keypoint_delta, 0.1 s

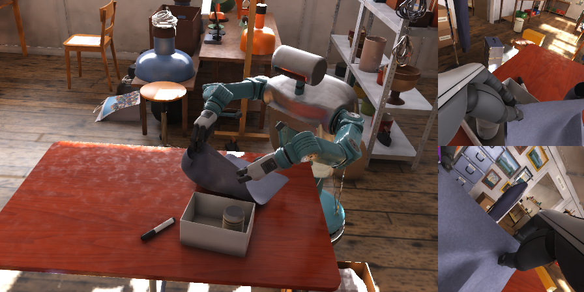R -36 727 1167, -22 88 -41, -41 -47 -78, 0, tips 15 36 126, 21 51 126, 5 50 125. L 102 719 1026, -48 65 59, 68 -16 72, 0, tips 14 -36 126, 20 -50 126, 5 -52 126. Camera 1684, 2 52 85, 100 -5 0

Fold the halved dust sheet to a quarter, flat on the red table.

R500497499502503503498498496t501519494i499488496m500496498 L495490501510511495508509496t503478493i500511496m500505497
